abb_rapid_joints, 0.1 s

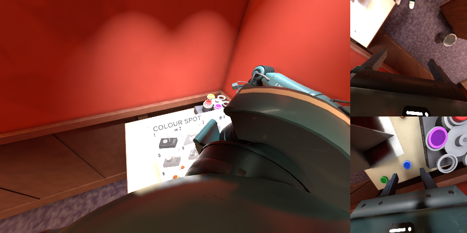R joints 109 130 -103 92 -93 92 -85, 128 -647 164, 10 13 -99, 75 -66 -1, 58. L joints 128 34 -94 86 -59 109 -124, 434 165 490, 0 0 -100, 0 100 0, 110. Torso joints 503. Base. Head -50 44. Camera 82 -63 584, 46 -55 -70, -77 -64 0
T_ROB_R: MoveAbsJ [108.9,129.7,-103.5,92.1,-92.6,91.7,-84.9], vmax, fine, tool0;
T_ROB_R: g_MoveTo 57.6;
T_ROB_L: MoveAbsJ [127.8,34.3,-93.9,85.8,-59.2,109.0,-124.3], vmax, fine, tool0;
T_ROB_L: g_MoveTo 110.0;
Set_torso [502.7];
Set_base [0.0,0.0,0.0];
Set_head [-50.0,44.2];

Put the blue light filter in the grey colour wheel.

T_ROB_R: MoveAbsJ [110.2,129.4,-112.2,89.5,-95.1,86.0,-98.8], vmax, fine, tool0;
T_ROB_L: MoveAbsJ [127.8,34.1,-94.0,85.5,-59.2,109.1,-124.4], vmax, fine, tool0;
Set_base [0.0,0.1,0.0];
